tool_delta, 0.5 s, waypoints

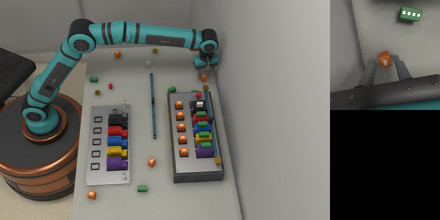R 195 1298 1172, 0 100 0, -97 0 -25, 42. Camera 1338, 0 81 59, 100 0 0

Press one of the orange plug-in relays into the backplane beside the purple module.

R500500514500500500500
